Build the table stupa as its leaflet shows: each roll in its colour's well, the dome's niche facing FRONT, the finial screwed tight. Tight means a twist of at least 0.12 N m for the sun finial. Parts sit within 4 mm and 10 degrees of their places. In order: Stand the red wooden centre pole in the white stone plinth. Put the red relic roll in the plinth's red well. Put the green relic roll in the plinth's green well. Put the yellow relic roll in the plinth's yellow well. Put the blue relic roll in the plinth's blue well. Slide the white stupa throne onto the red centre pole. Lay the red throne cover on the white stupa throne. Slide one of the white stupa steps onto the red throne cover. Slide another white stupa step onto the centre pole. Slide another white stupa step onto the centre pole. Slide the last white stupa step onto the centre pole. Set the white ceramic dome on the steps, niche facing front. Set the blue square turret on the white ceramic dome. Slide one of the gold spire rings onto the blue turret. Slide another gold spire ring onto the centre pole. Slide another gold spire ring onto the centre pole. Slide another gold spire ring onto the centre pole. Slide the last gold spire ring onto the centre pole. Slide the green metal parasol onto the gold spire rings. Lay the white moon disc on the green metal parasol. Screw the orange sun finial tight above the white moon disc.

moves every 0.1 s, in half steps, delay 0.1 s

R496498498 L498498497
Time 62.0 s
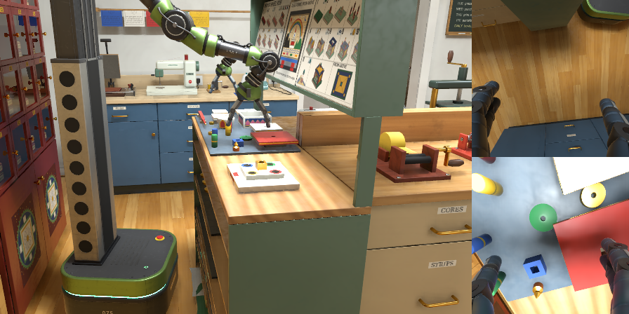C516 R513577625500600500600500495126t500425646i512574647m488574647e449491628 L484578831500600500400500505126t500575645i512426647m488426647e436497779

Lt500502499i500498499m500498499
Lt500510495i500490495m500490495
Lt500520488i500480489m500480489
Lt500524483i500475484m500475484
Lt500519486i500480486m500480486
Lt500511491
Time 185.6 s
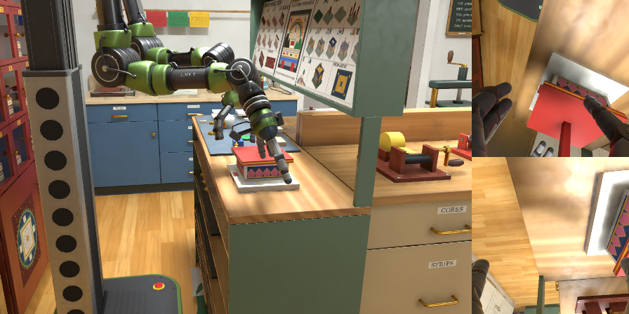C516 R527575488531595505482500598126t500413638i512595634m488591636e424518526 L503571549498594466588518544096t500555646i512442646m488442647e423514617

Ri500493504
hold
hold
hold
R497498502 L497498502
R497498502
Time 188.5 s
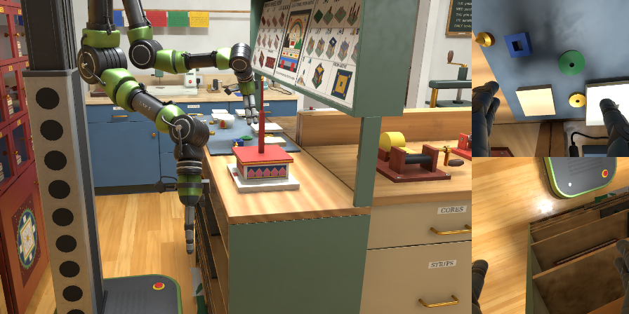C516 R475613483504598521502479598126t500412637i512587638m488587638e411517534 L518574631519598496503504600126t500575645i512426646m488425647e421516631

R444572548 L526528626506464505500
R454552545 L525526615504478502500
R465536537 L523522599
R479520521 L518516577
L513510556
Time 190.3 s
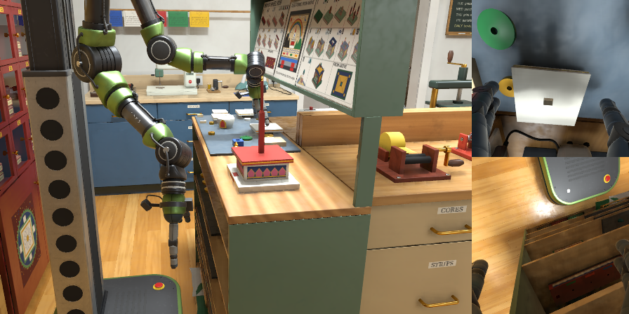C516 R465628492504598521502479598126t500412637i512587638m488587638e407517537 L526581660517598503482500598126t500575645i512426646m488425647e434513637

L498502501
L500514500
L500530497
L500536497
L498534497t500495500i500505500m500505500
L499522498m500506500
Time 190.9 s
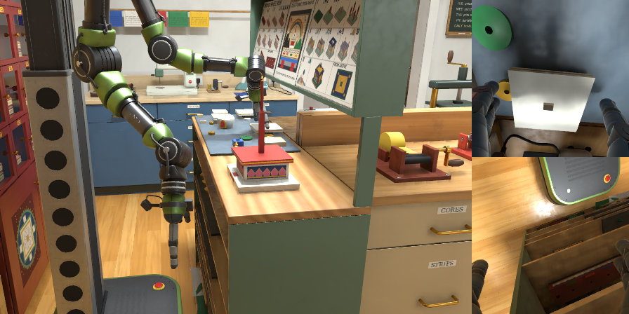C516 R465628492504598521502479598126t500412637i512587638m488587638e407517537 L526584660517598503482500598126t500575645i512426646m488425647e435512637

L498512501t500495500i500505500
L498506501t500495500i500504500m500504500
Lt500495500i500505500m500504500
Lt500495500m500504500
Lt500495500i500504500m500504500
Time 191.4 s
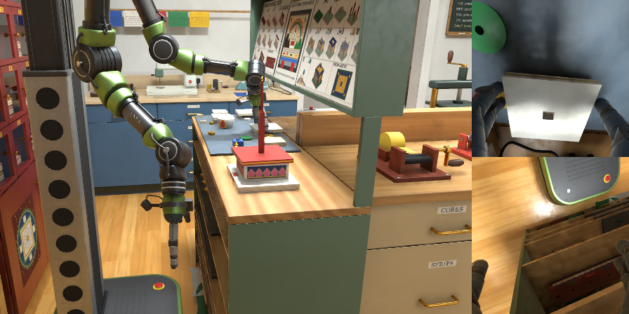C516 R465628492504598521502479598126t500412637i512587638m488587638e407517537 L526588660517598503482500598116t500567646i512434647m488433647e436512637

Lt500495500i500504500m500504500
Lt500495500i500504500m500504500
Lt500494501i500505501m500504501
Lt500479502i500516502m500516502
Lt500464500i500527502m500527502
Lt500461499i500531502m500530502
Lt500460498i500533501m500533501
Li500534501
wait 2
L498478497
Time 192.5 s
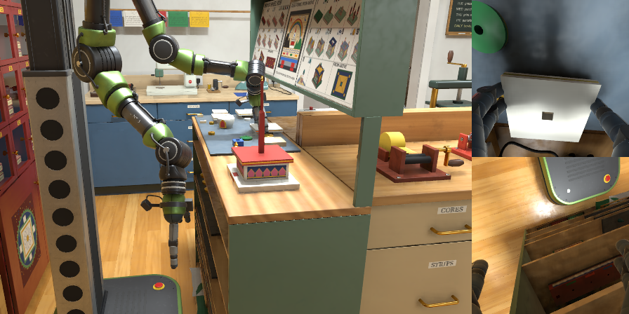C516 R465628492504598521502479598126t500412637i512587638m488587638e407517537 L526588660517598503482500598105t500560645i512437647m488437647e436512637

L496460488
L488440461500504500500
L478430431500510500500
L469422408500520500500
L467416394500528500500
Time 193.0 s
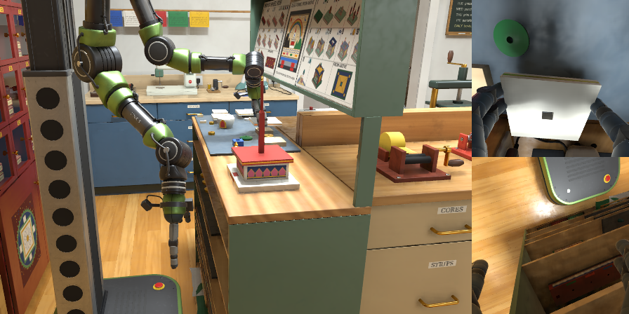C516 R465628492504598521502479598126t500412637i512587638m488587638e407517537 L524579653517598502485500599105t500560645i512437647m488437647e432513635

L466416393500538500500
L467416394500544500500
L470416399500548500500
L475414401500548500500
L482414401500548500500
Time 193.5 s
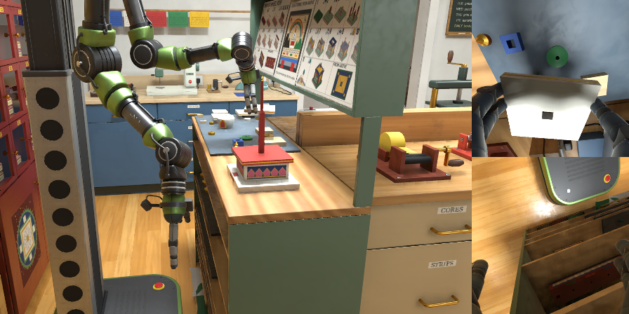C516 R465628492504598521502479598126t500412637i512587638m488587638e407517537 L518563633518598499510500599105t500560645i512437647m488437647e422516632

L488414399498548501500
L490416399498548501500
L493416399497548500500
L497414404499548498500
L501410406499548498500
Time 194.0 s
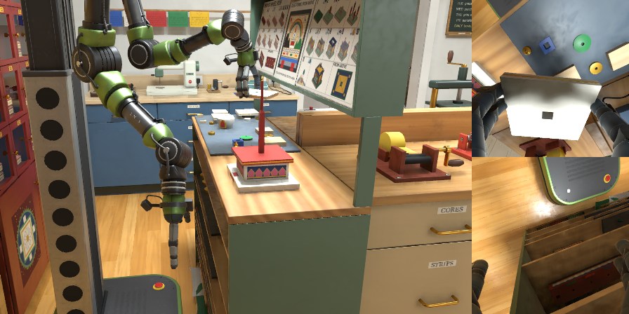C516 R465628492504598521502479598126t500412637i512587638m488587638e407517537 L515544609515599492547500588105t500560645i512437647m488437647e421516628

L502406408500548500500
L505406405500548500500
L507408401498548501500
L509410397497548500500
L509418390497548500500
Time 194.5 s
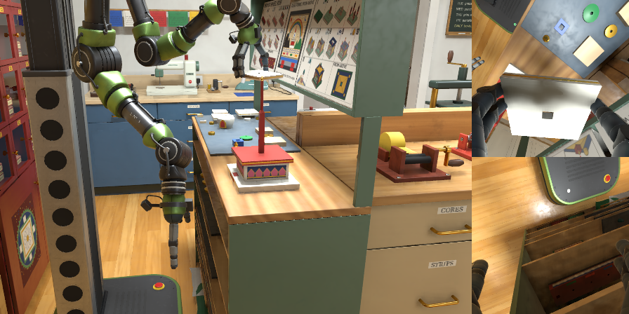C516 R465628492504598521502479598126t500412637i512587638m488587638e407517537 L516527591512599488572500570105t500560645i512437647m488437647e429513621

L507428384499548498500
L506444380500548500500
L505456375500548500500
L507470374499546498500
L508482373497542500500
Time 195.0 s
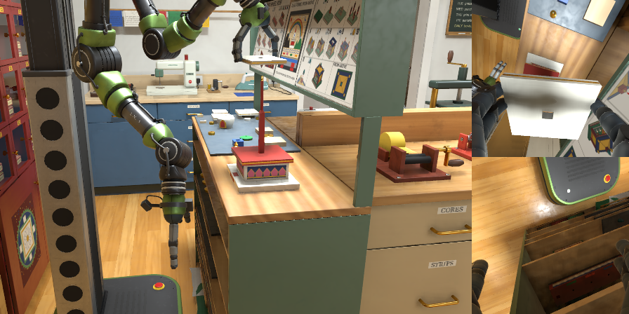C516 R465628492504598521502479598126t500412637i512587638m488587638e407517537 L518513564506599485593500537105t500560645i512437647m488437647e439507609

L505498382497532500500
L502512398497522500500
L500526427
L499532456499506498500
L498524481
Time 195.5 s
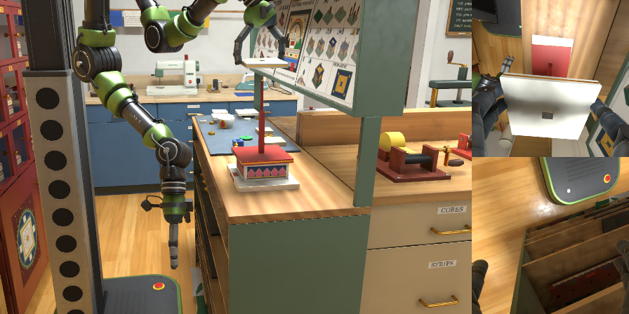C516 R465628492504598521502479598126t500412637i512587638m488587638e407517537 L518515542503599483598500519105t500560645i512437647m488437647e443501599

L498512494
hold
L497500502497500500500
L497498502
hold
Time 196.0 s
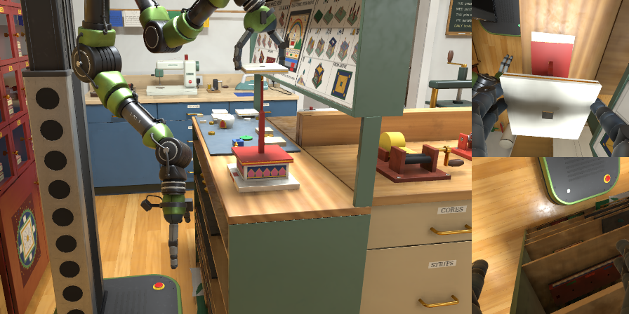C516 R465628492504598521502479598126t500412637i512587638m488587638e407517537 L519517540503598483598500518105t500560645i512437647m488437647e442501598

hold
hold
hold
L496496505
hold
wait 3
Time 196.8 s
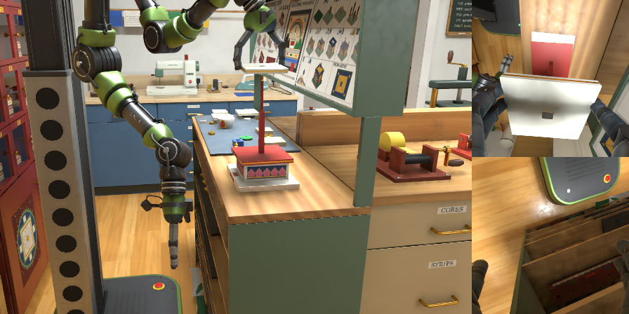C516 R465628492504598521502479598126t500412637i512587638m488587638e407517537 L518517540503598483598500518105t500560645i512437647m488437647e442501599

L497500500494500499500
L499504498489500499500
L500518500489500499500
L498536501
L498562501
L498582501
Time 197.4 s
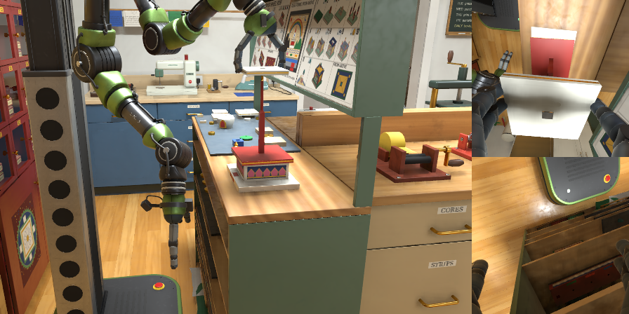C516 R465628492504598521502479598126t500412637i512587638m488587638e407517537 L519519540504598478598500518105t500560645i512437647m488437647e441503601

L497598502
L498600501
L498588501
L500570500
L500552503
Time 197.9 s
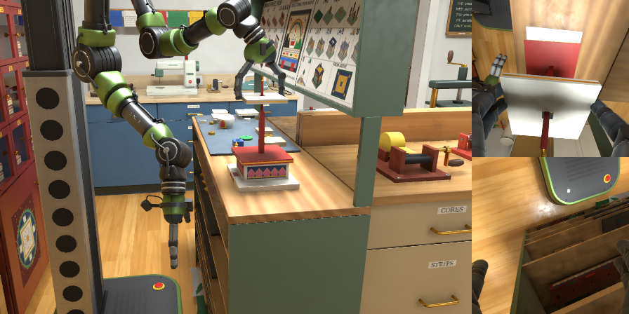C516 R465628492504598521502479598126t500412637i512587638m488587638e407517537 L519538539503597478598501518105t500560645i512437647m488437647e437506604

L500546503
L501556502
L503572500
L502590499
L500600500
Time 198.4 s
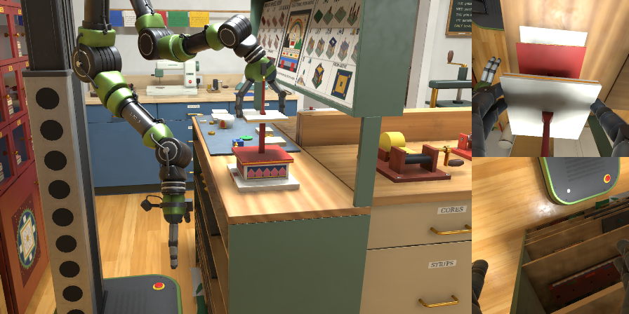C516 R465628492504598521502479598126t500412637i512587638m488587638e407517537 L520550539503597478598501518105t500560645i512437647m488437647e436507605

L498596501
L497584502
L497562502
L497544502
L498526504
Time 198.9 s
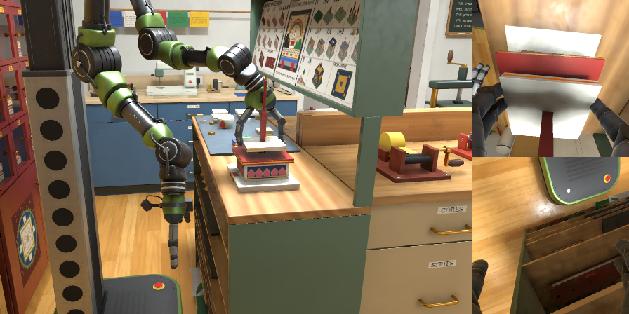C516 R465628492504598521502479598126t500412637i512587638m488587638e407517537 L520571539503597478598501518105t500560645i512437647m488437647e436506605

L500514503t500471500i500526502m500525502
Lt500490501i500509501m500509501
L497506502t500501500i500499500m500499500
L497506502t500503500i500498500m500498500
Lt500504500i500498501m500498501
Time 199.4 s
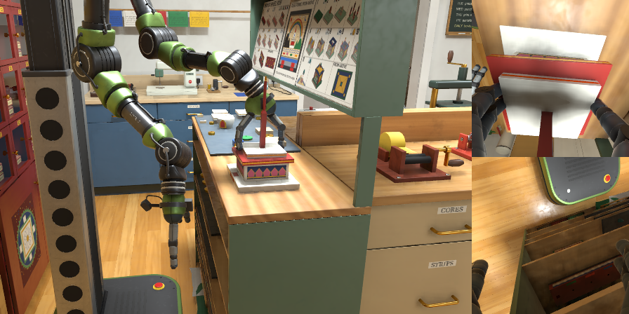C516 R465628492504598521502479598126t500412637i512587638m488587638e407517537 L520574539503597477598501517108t500560645i512435646m488435646e437506605

Lt500504500i500497501m500497501
Lt500511501i500490500m500489499
Lt500511500i500488499m500490498
Lt500509500i500489498m500495499
Lt500505499m500501500
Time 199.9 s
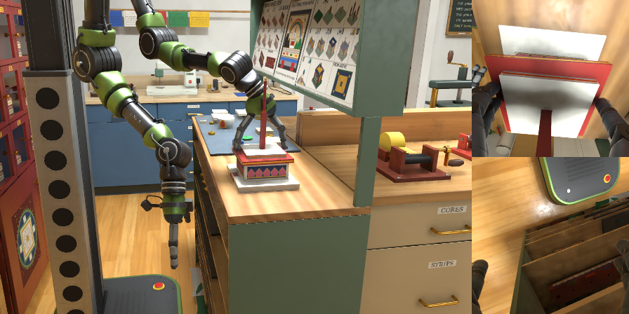C516 R465628492504598521502479598126t500412637i512587638m488587638e407517537 L520575539503597477598501518126t500572646i512424646m488425646e437506605

Lt500502500m500502501
Li500501500
Lt500499500i500504501
Li500504501
Li500504501
Li500504501
Li500504501
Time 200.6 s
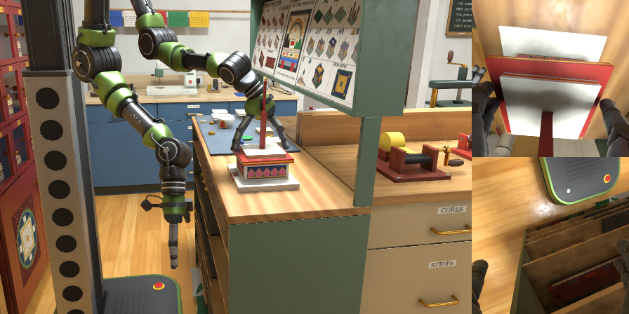C516 R465628492504598521502479598126t500412637i512587638m488587638e407517537 L520575539503597477598501518126t500575645i512422644m488425646e436506605

Li500504502
Li500504502
L501500502i500504502
hold
Li500505502
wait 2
L495488516t500501500
L492478536
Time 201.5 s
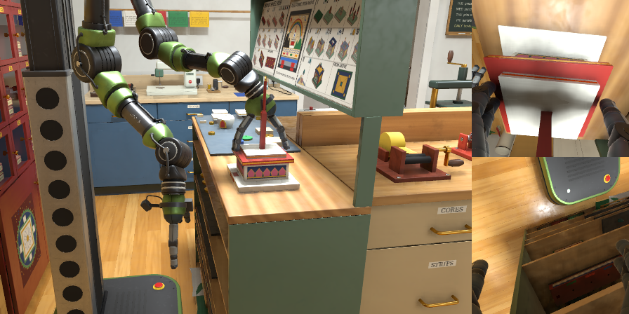C516 R465628492504598521502479598126t500412637i512587638m488587638e407517537 L520575539503597477598501518126t500575645i512422645m488425646e437506605

L488476573500496500500
L486482604500494500500t500499500m500501500
L485492628500488500500
L485496638502482499500t500498500i500501500m500500501
L486498642502474499500t500495502i500504501m500503501
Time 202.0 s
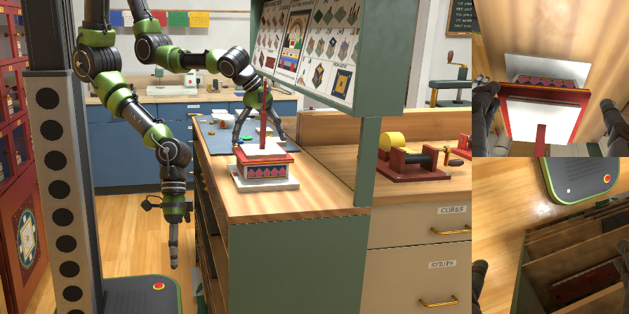C516 R465628492504598521502479598126t500412637i512587638m488587638e407517537 L519572551504597477598501520126t500576645i512427647m488426646e430512615

L486496642503470500500t500498500i500501500m500501500
L486494642501466502500t500495502i500503501m500505501
L486492639501464502500t500498499i500501499m500501499
L486492639503462500500t500496501i500504501m500503501
L485490638503462500500t500488503i500510503m500509503
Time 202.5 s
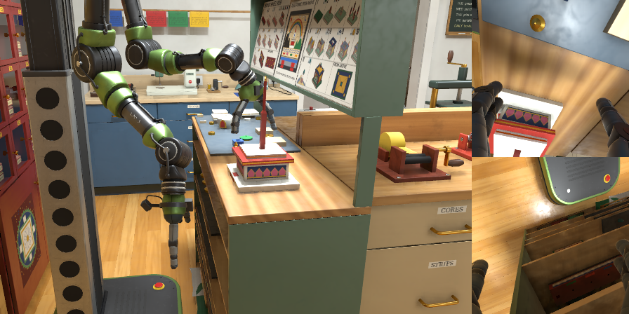C516 R465628492504598521502479598126t500412637i512587638m488587638e407517537 L517571584508597479591501541123t500570647i512430647m488430647e419516627

L484488641503462500500t500499500i500501500m500501500
L484488641503464500500t500492501i500506501m500506501
L486486639503464500500t500505497i500497498m500497498
L489486634503464500500t500498500i500501500m500501500
L489486634503462500500t500489501i500508501m500508501
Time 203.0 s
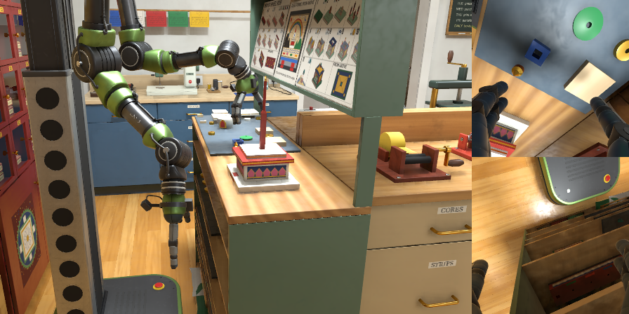C516 R465628492504598521502479598126t500412637i512587638m488587638e407517537 L515569613513598483577501564110t500563648i512437648m488435648e410518633

L489486634503462500500t500504499i500497499m500499499
L489484637501462502500t500506498
L488482638501462502500i500493498
L489486637501462502500
L491492636503464500500
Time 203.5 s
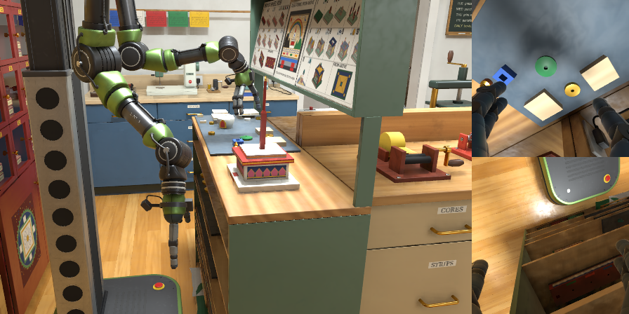C516 R465628492504598521502479598126t500412637i512587638m488587638e407517537 L514566642516598487557501582116t500567646i512434647m488434647e408518635

L491500636503464500500
L490506639504464502500
L490514639504462502500
L489518640501462502500
L490520639501462502500
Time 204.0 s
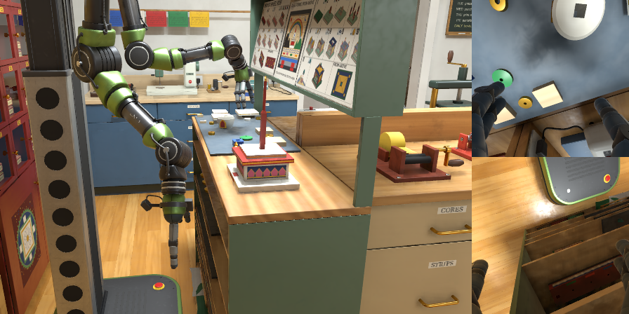C516 R465628492504598521502479598126t500412637i512587638m488587638e407517537 L513566668518598492535501593118t500568645i512433647m488433647e413518638

L488520638501462502500
L489522637503462500500
L490522639503464500500
L489524637503464500500
L488526635501466502500
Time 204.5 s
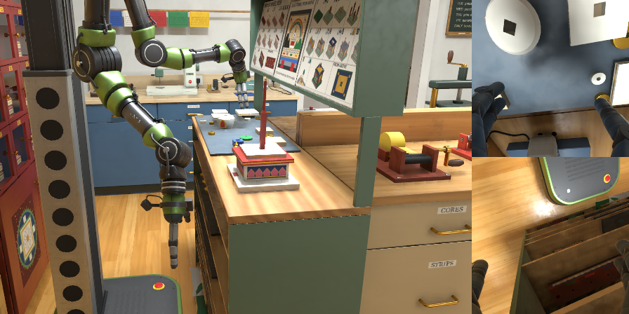C516 R465628492504598521502479598126t500412637i512587638m488587638e407517537 L511571700519598498506501600118t500568645i512433647m488433647e422515646

L487528634501470502500
L486530629501474502500
L489530620503482500500
L490526606503488500500
L492520584
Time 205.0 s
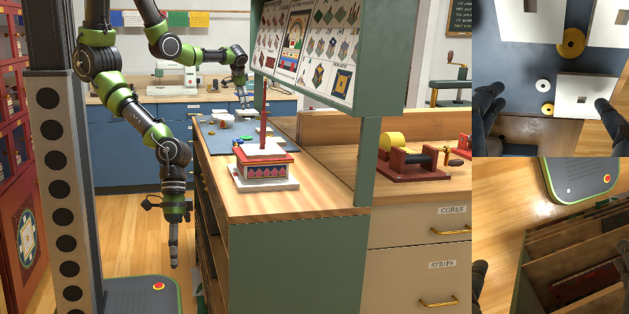C516 R465628493504598521502479598126t500412637i512587638m488587638e407517537 L510578729518598502485501599118t500568645i512433647m488433647e434509659

L492514562
L494508535
L497502515
hold
hold
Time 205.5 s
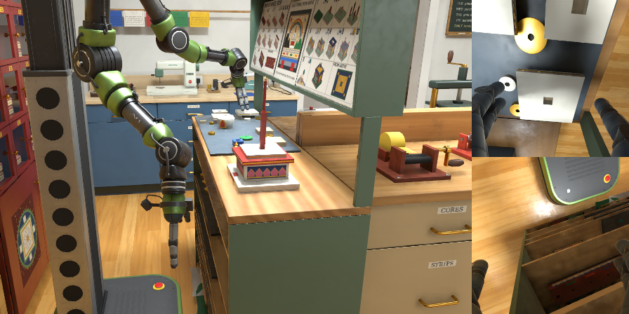C516 R465627493504598521502479598126t500412637i512587638m488587638e407517537 L509581741517598503483500598118t500568645i512433647m488433647e439504668

hold
hold
hold
L498498497
L499498496
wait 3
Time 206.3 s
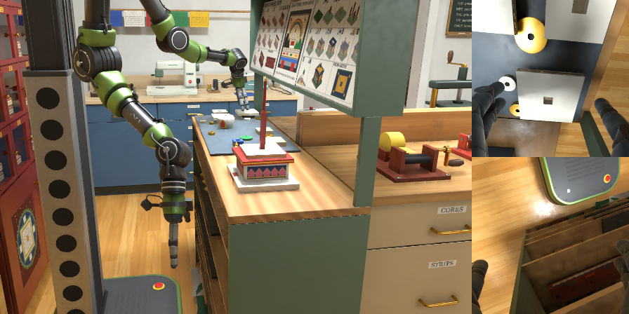C516 R465628493504598521502479598126t500412637i512587638m488587638e407517537 L509581741517598503483500598118t500568645i512433647m488433647e439505667

L498512497500498500500
L496526495
L498534494
L499532496t500496500i500504500m500503500
L499522498t500495500i500505500m500504500
L499514498t500495500i500505500
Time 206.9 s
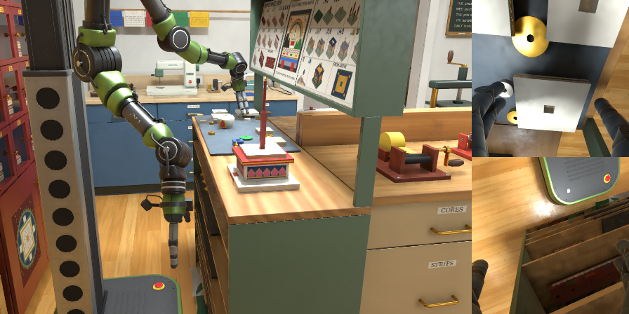C516 R465627493504598521502479598126t500412637i512587638m488587638e407517537 L509585741517598503482500598118t500568645i512433647m488433647e440504668

Lt500495500i500505500m500504500
Lt500495500i500505500m500504500
Lt500495500i500505500
Lt500495500i500505500m500504500
Lt500495500i500505500m500504500
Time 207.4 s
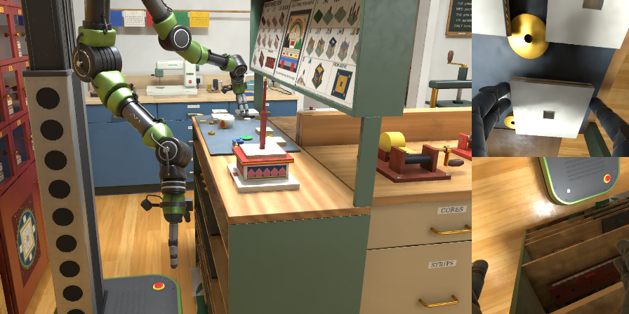C516 R465627493504598521502479598126t500412637i512587638m488587638e407517537 L509588741517598503482500598101t500559645i512442647m488440647e441503669

Lt500495500i500505500m500504500
Lt500501500i500501500m500504500
Lt500501500m500504500
Lt500493501i500505501
Lt500476500i500516501m500513501
Lt500463496i500527499m500524500
Lt500460494i500531498m500529499
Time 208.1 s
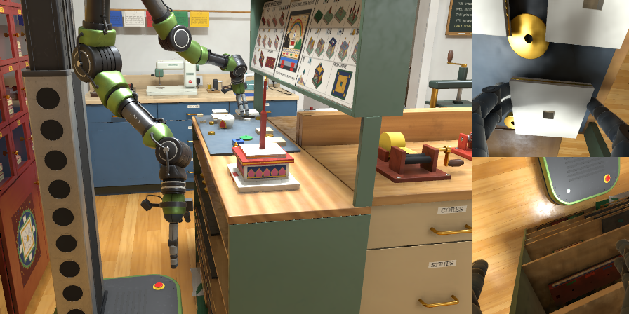C516 R465628493504598521502479598126t500412637i512587638m488587638e407517537 L509588741517598503482500598093t500554646i512445647m488445647e441503669

Lt500461494i500533498m500531499
Lm500531498
L498486494
L497468490
L497448467
L498438431
L498434398500502500500
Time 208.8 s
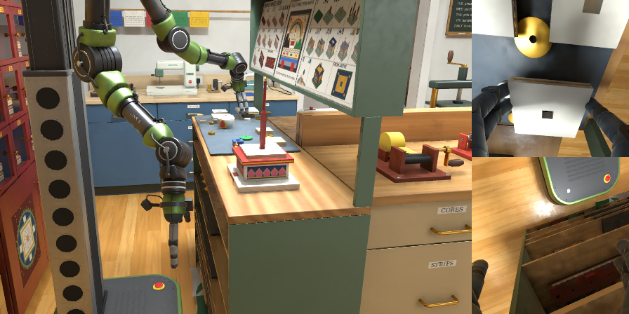C516 R465627493504598521502479598126t500412637i512587638m488587638e407517537 L509586740517598503482500598091t500553645i512445646m488444647e439505667

L499436380500506500500
L501438373500512500500
L503438372500520500500
L500438369498526501500
L498438366497530500500
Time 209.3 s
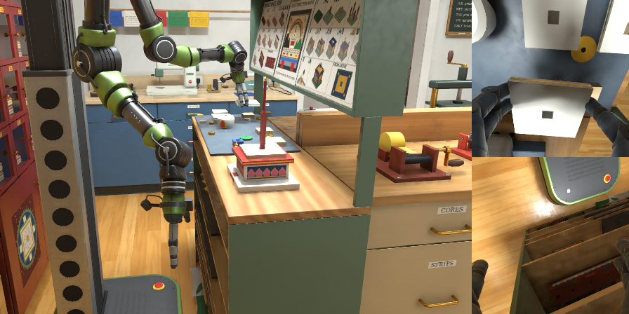C516 R465628492504598521502479598126t500412637i512587638m488587638e407517537 L509572716517598503487499599091t500553645i512445646m488444647e428513651

L496438364497534500500
L496438367499536498500
L496438370500538500500
L497438371500538500500
L500436372498538501500
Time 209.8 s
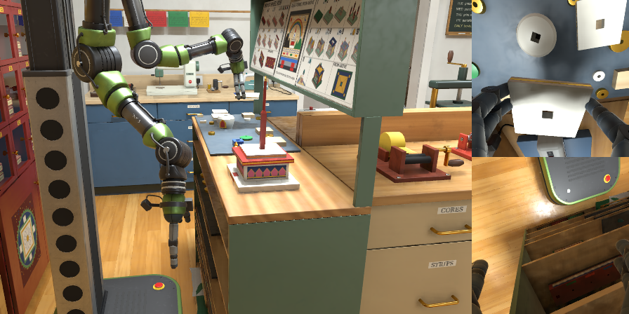C516 R465628492504598521502479598126t500412637i512587638m488587638e407517537 L508559688518598499511499599091t500553645i512445646m488444647e416517641

L502434375497536500500
L501434373497536500500
L500434372497536500500
L500436369500538500500
L499436367500538500500
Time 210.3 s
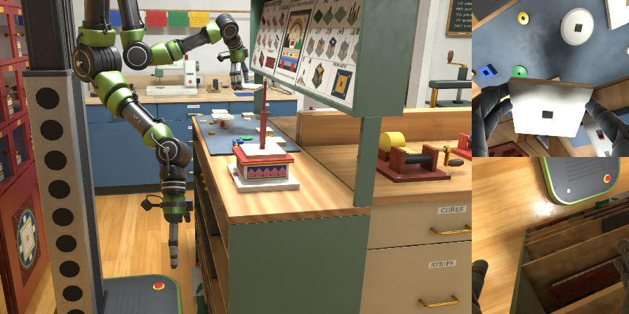C516 R465628492504598521502479598126t500412637i512587638m488587638e407517537 L508545662516598494536500593091t500553645i512445646m488444647e411518637

L502436368500538500500
L500434369497538500500
L501434370497536500500
L500436372497536500500
L503438369498536501500
